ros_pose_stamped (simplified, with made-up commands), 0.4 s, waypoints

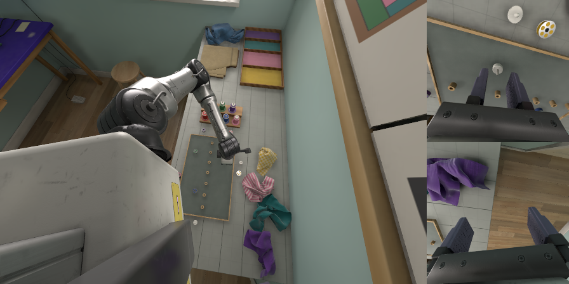R 293 -321 149, 0 0 -100, 0 -100 0, 94. L 275 236 66, 0 0 -100, -26 -97 0, 34. Head 79 69. Camera 171 55 815, 7 35 -93, 98 -20 0
right_pose: {position: {x: 0.2929, y: -0.3214, z: 0.1486}, orientation: {x: -1.000, y: 0.000, z: 0.000, w: 0.000}}
right_gripper: {position: 0.0940}
left_pose: {position: {x: 0.2745, y: 0.2355, z: 0.0664}, orientation: {x: -0.992, y: 0.129, z: 0.000, w: 0.001}}
left_gripper: {position: 0.0337}
head: {pan: 1.371, tilt: 1.200}

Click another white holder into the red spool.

right_pose: {position: {x: 0.2926, y: -0.3223, z: 0.1483}, orientation: {x: -1.000, y: 0.000, z: 0.000, w: 0.000}}
left_pose: {position: {x: 0.2745, y: 0.2355, z: 0.0464}, orientation: {x: -0.992, y: 0.130, z: 0.000, w: 0.001}}
